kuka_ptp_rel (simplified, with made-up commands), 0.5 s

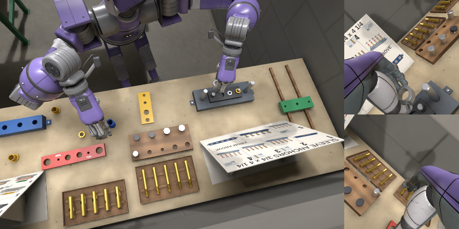R joints 118 52 -38 117 -106 115 -130, 480 -227 249, 0 0 -100, 100 0 0, 96, tips 15 -12 123, 21 106 124, 4 106 125, -13 107 122. L joints 132 71 -74 117 92 -75 20, 490 233 172, 0 0 -100, -88 48 0, 29, tips 15 -23 125, 24 -67 126, 6 -67 125, -10 -43 56. Torso joints 330. Base. Camera 748 -120 920, -27 16 -95, 41 91 4

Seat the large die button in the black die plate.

R: PTP_REL {A1 -0.38, A2 0.13, A3 -0.06, A4 0.20, A5 -0.10, A6 -0.24, A7 0.06}
L: PTP_REL {A1 -6.16, A2 4.57, A3 -1.83, A4 -1.08, A5 -3.27, A6 6.53, A7 -3.78}
L: GRIP(14.0)
L: SET_middle({middle_x 0.1, middle_y -1.3, middle_z 0.8})
SET_torso({t1 2.0})
